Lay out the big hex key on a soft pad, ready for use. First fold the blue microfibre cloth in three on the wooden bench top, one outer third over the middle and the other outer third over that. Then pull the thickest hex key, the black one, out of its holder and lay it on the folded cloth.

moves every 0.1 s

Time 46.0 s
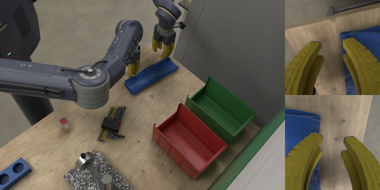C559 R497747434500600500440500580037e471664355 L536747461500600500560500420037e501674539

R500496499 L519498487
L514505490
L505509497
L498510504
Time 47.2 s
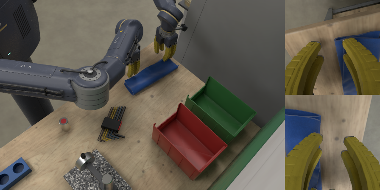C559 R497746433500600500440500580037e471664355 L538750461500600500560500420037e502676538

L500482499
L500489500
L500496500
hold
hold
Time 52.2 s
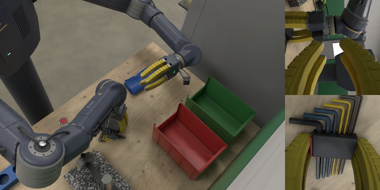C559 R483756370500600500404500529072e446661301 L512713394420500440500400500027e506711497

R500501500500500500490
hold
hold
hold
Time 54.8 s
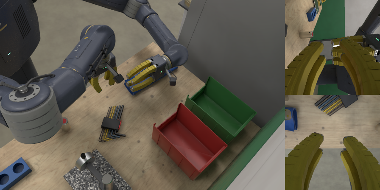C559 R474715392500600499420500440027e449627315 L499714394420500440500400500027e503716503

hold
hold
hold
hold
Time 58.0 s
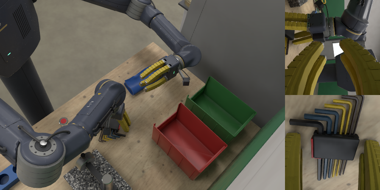C559 R482757371500600500403500522099e447661301 L512714393420500440500400500027e506712497

R500500500500500500460
R499500500500500500460
R499501500500500500460
R499502500500500500490
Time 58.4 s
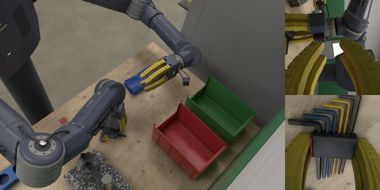C559 R482756371500600500403500522073e447661301 L512714393420500440500400500027e506712497

R500502500500500500490
R500502500500500500490
hold
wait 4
R499493500500497500500
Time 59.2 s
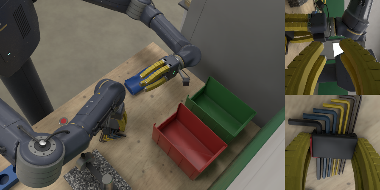C559 R482756371500600500403500522072e447661301 L512714393420500440500400500027e506712497

R499484501500494500500
R499473502500489500500
R497466505500485500500
R494462509500483500500
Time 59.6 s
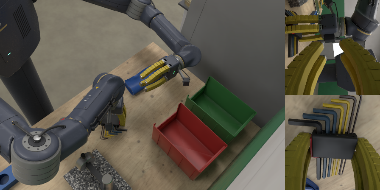C559 R481748372500600500401500510072e446653301 L512714393420500440500400500027e506712497

R492461513500482500500
R492462516500482501500
R493465519500482501500 L498500500
R492467521500482500500 L488501500
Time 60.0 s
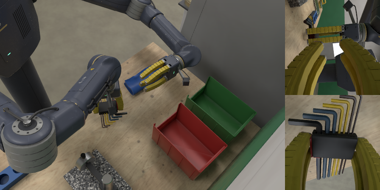C559 R478730379500600500402500479072e446640305 L511714393420500440500400500027e506712497

R492468522500482500500 L477502499
R492472522500482500500 L472502500
R493477522500482500500 L475502500
R494481518500482501500 L485502501
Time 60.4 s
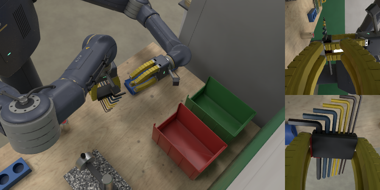C559 R475719388500600500411500454072e448630312 L501714393420500440500400500027e503716502

R496484514500484500500
R498491507500490500500
R499497502
hold
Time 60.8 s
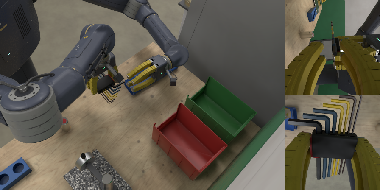C559 R473714392500600499420500440072e449627315 L500715394420500440500400500027e503716503

hold
L484501487
L467502475
L459502469e495512489
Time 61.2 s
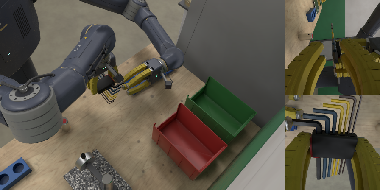C559 R473715392500600499420500440072e449627315 L493715388420500440500400500027e502719501

L461502471500499500500
L466502474
L473501478499499500500
L485500487
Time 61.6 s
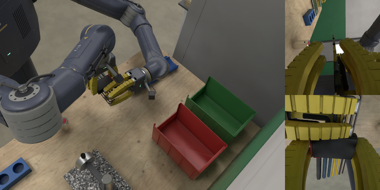C559 R473715392500600499420500440072e449627315 L478716377420500440500400501027e500724495

L495500496
hold
L500500500500500500473
hold
hold
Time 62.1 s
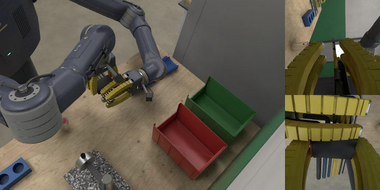C559 R473715392500600499420500440072e449627315 L476716376420499440500400501027e499724495

hold
hold
hold
hold
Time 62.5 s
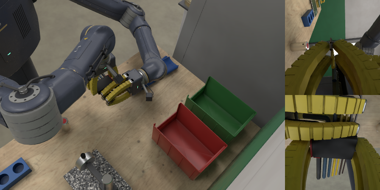C559 R473715392500600500420500440072e449628314 L476716376420499440500400501003e499724495

R500497500500500500500
hold
hold
L506502491
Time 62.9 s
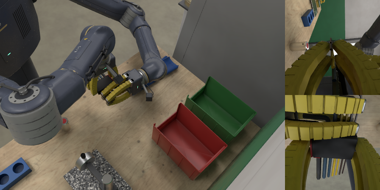C559 R473715392500600500420500440072e448628314 L476716376420499440501400501002e499724495

L514502482
L519502476
L520502474
L521501474
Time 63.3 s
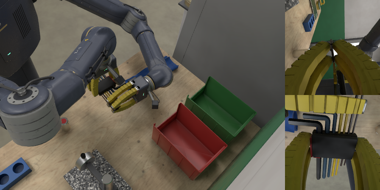C559 R474715391500600500420500440072e448628314 L483715368420499441501400501002e501722486

L520501476500498499520
L514501484
hold
hold
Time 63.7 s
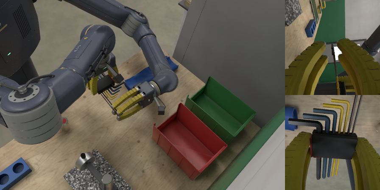C559 R474714392500600500420500440072e448627315 L487716363420499440501400501026e502720478

hold
hold
hold
hold
L491500519
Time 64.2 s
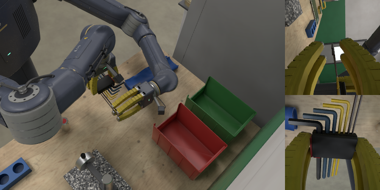C559 R473714392500600500420500440072e448627315 L487716363421499439500400501027e502720479

L482500537
L481500542501500500500
R500499500 L484499533
L491498519
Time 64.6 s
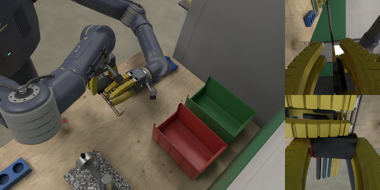C559 R473715392500600500420500440072e448627314 L480715379421500439500400500027e500723496

hold
L500500501
L500500500500501500473
hold
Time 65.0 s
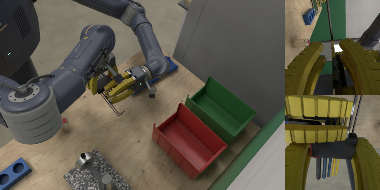C559 R473715392500600500420500440072e449627315 L479715380420500440500400500027e500723497

L500500500500500500500
L500500500
hold
hold
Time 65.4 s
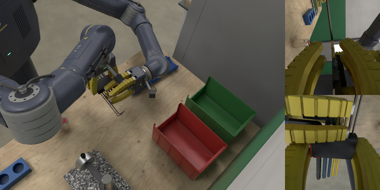C559 R473715392500600500420500440072e449627315 L479715380420500440500400500027e500723497

hold
hold
hold
hold
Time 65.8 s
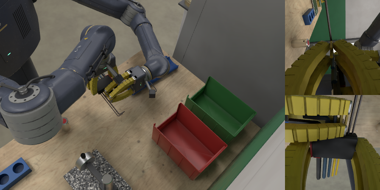C559 R473715392500600500420500440072e449628314 L479715380420500440500400500003e500723497

hold
hold
L507500490
L515500480
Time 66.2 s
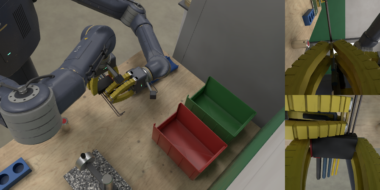C559 R474715392500600500420500440072e448627314 L480715379420500440501400500003e500722496

L520500474
L521501472
L520500473
L519501475500498499520
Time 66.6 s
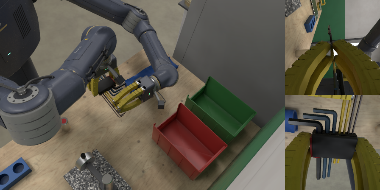C559 R475715391500600500420500440072e448627314 L488715368419499441501400500002e503720484

L513500483
hold
hold
hold
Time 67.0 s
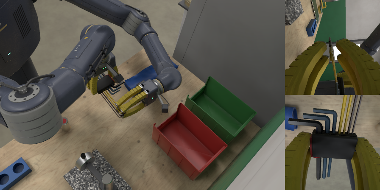C559 R473714392500600500420500440072e449627315 L490715365420500440500400500015e503719479

hold
hold
hold
L491500518
L482500534
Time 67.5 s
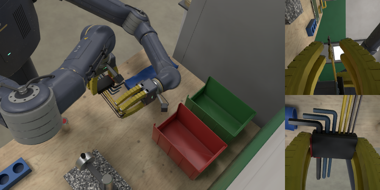C559 R474715392500600500420500440072e448627315 L489715367420500440500400500027e503719483

L480500538
L482500529
L489500517
hold
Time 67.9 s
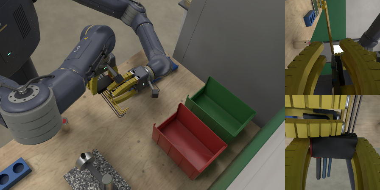C559 R473715392500600500420500440072e448627314 L482715380421500439500400500027e501722497

hold
L500500500500501501473
hold
L500500500500500500500
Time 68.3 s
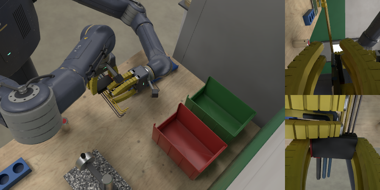C559 R473715392500600500420500440072e448627315 L482715380420500440501400500027e500722497

hold
hold
hold
hold
